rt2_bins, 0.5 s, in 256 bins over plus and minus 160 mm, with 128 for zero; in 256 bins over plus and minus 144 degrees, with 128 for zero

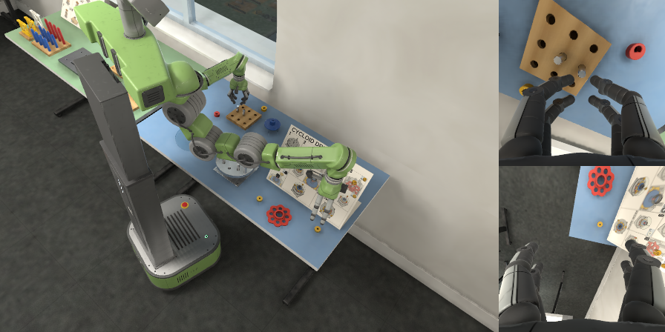R 371 -648 345, 0 0 -100, 87 49 0, 126, tips 18 -74 147, 18 74 147, -18 74 147, -18 -74 147. L 586 214 86, 0 0 -100, -70 71 0, 23, tips 18 19 146, 18 -19 147, -18 -19 146, -18 19 147. Base. Camera -302 -1072 1462, 38 50 -78, 82 -57 4

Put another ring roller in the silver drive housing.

0 128 128 128 128 128 128 0 128 128 128 128 128 128 128 128 128 128 128 128 126 126 108 128 128 128 209 128 128 128 128 128 128 128 128 128 128 128 128 128 128 128
